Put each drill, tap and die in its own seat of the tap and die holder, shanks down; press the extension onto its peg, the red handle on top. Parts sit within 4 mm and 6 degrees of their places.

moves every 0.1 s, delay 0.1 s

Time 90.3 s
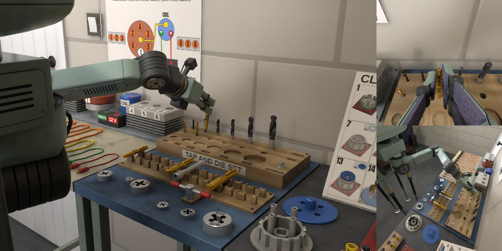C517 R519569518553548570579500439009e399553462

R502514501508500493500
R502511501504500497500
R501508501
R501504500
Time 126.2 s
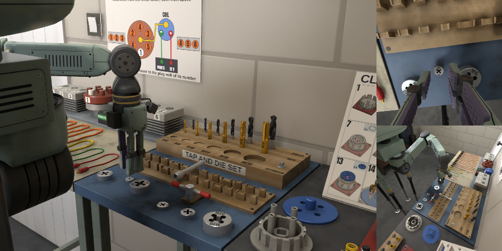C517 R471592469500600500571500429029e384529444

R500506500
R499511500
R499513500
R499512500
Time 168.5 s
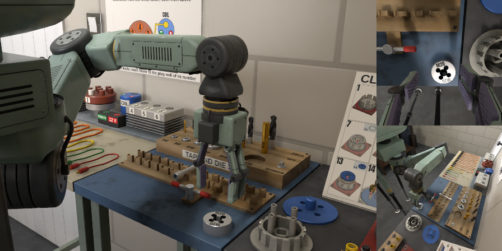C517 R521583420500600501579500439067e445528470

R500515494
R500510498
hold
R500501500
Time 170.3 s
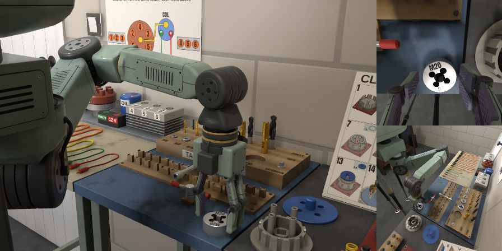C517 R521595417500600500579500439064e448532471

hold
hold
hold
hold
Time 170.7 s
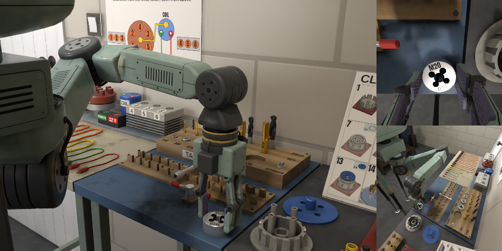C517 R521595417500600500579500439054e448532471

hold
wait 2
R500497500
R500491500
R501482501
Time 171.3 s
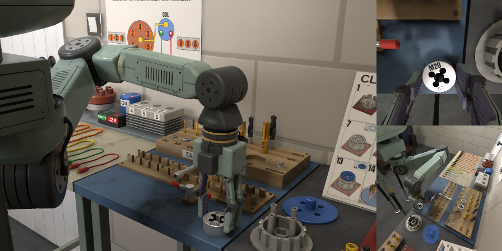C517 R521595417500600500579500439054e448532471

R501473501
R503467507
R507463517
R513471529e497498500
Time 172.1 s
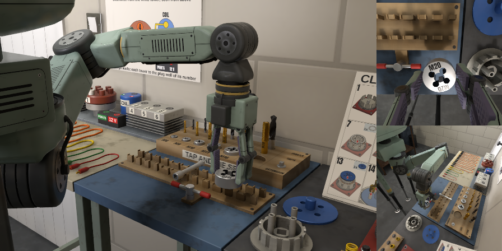C517 R528577433500600499579500439054e447528470

R519500547
R519500547
R518499546
R519499546
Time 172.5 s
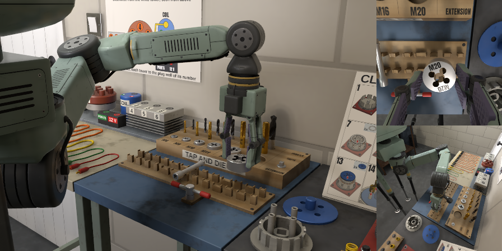C517 R536577454500600499579500439054e449531471

R519499546
R519499543
R518499540
R516502534
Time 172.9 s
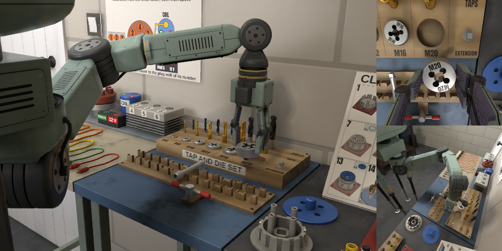C517 R544577473500600499579500439054e456533471

R513506529
R510510521
R507513513
R504513506
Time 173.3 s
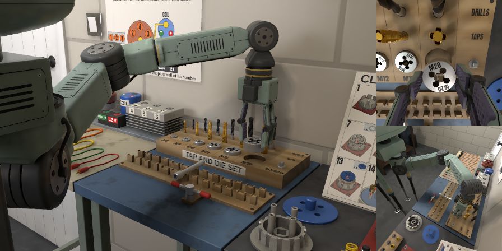C517 R548579483500600499579500439054e460535471

R502510502
R501506500
R500501500
hold
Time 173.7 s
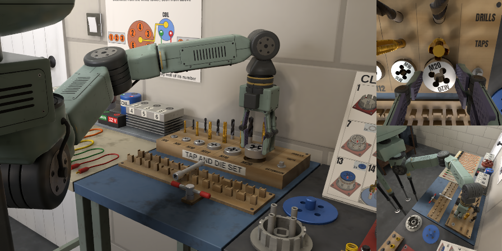C517 R549584485500600500579500439054e461537471

hold
hold
R500501500
R500504500
R499507501e499508502
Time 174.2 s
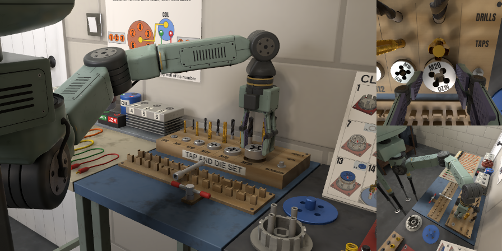C517 R549585485500600500579500439054e461537471

R499508501
R500508500
R500508500
R500508501
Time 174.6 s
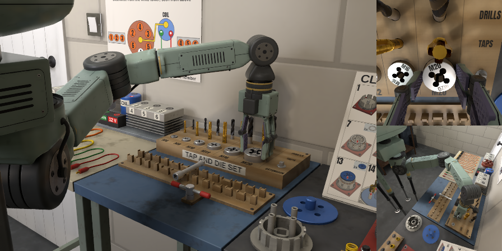C517 R549587484500600500579500439054e461539472

R501506502500499500514
R501505502500499500506
hold
hold
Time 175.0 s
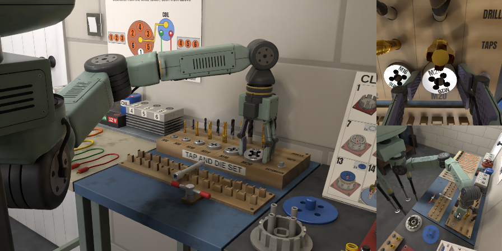C517 R549590485500600500579500439060e461540472

hold
hold
R500499501
R499493501
R497486500
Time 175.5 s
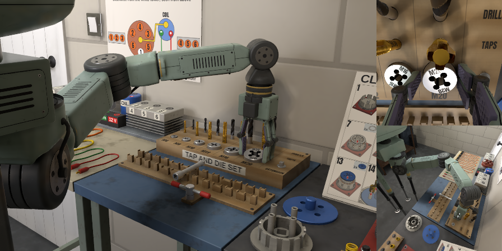C517 R549589485500600500580500439060e461540472

R488481498499500501500
R477481495497500502460
R467486493495500504460
R463492491493500505460
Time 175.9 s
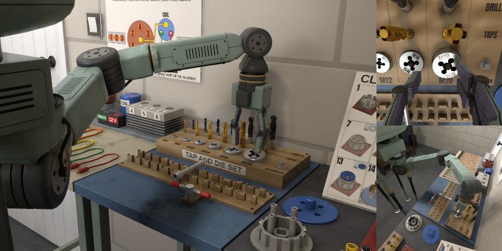C517 R541581483497600496579500439054e454537472

R462495490493500506462e473490499
R463496489493500506500e474486497
R462496488493500506500e474489497
R463497489492500506500
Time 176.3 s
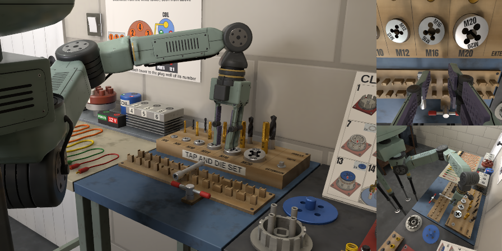C517 R527579479491599488580500439025e446533472

R466502491492500505500
R470509492493500506500e481499498
R479515494493500506500e490494497
R488516496493500505500e499500500
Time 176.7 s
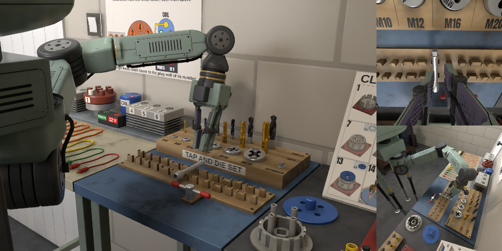C517 R513581475484596479580500439016e436533471

R495515499494500504500e504505502
R498511500496501503500e505505502
Re504502501
R500501500
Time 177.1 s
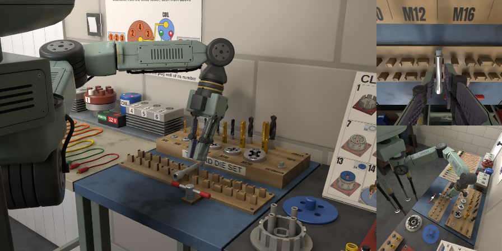C517 R511587475478593472579500439016e436533471

hold
hold
R500495500
R500488500
R504479501502500499500
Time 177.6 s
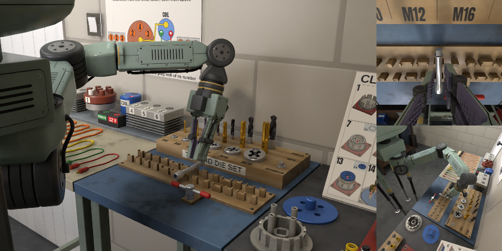C517 R511586475478593472579500439016e437533471

R511475502504500497540
R524482505506500495540
R535492508507500494540
R541499511508500494538
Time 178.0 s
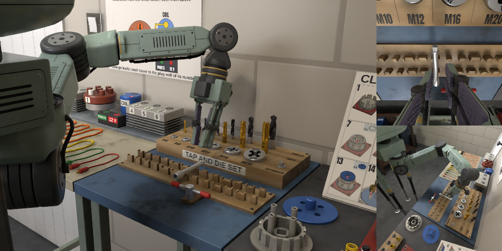C517 R516577476482596476579500439023e439528470

R542500511508500494500
R541499511508500494500
R542500511509499493500
R538501510509499493500
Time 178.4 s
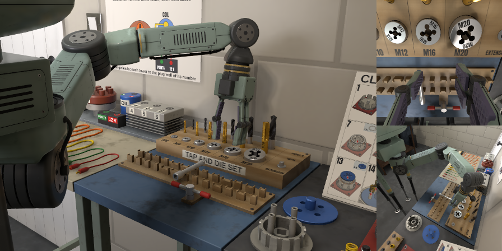C517 R533577480490599487579500439058e452528470

R533503508508500493500
R525508506507501495500
R517513505505500496500
R508513502
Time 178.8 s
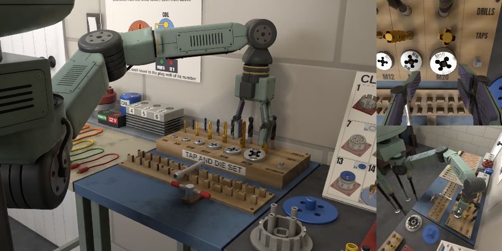C517 R548579484498600499579500439061e460528469

R502510501
R500506500
hold
R500500500
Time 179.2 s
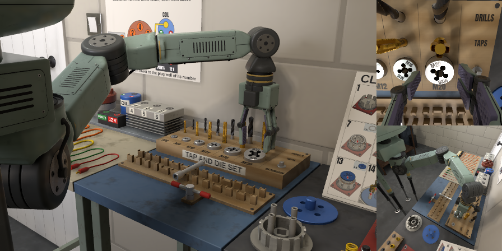C517 R549583485500600500579500439061e460530469

hold
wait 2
R500503500
R499507499
R499509499
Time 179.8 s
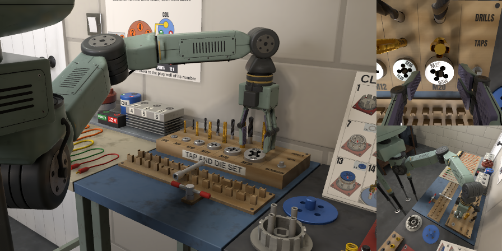C517 R549583485500600500579500439061e460530469

R500509500
R500509500
R500509500
R499508500
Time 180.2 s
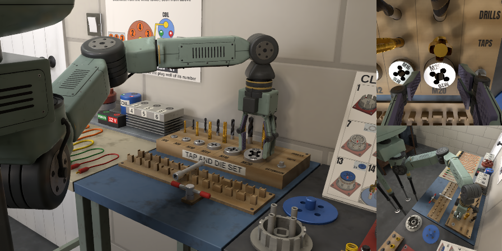C517 R549587484500600500579500439061e460531470

R499506500
R500504500
hold
hold
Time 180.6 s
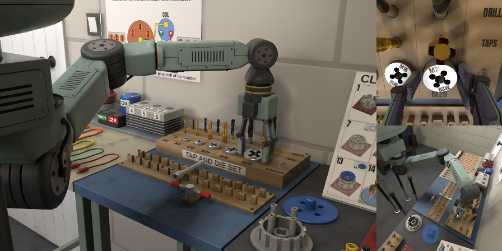C517 R549589484500600500580500439061e459533470

hold
R500499500500500500482
hold
hold
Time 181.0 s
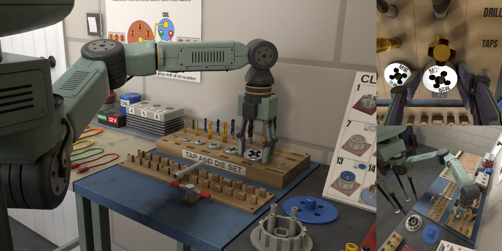C517 R549589484500600500580500439060e459533470

hold
hold
hold
hold
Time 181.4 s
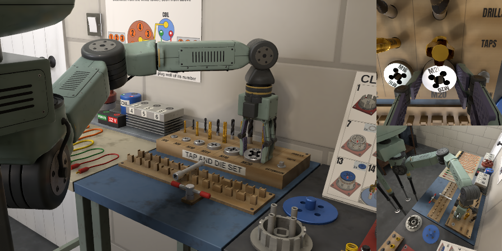C517 R549589484500600500579500439054e460533470

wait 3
R499499500
R499496501
R500493501498500501500
R501490502494500504500
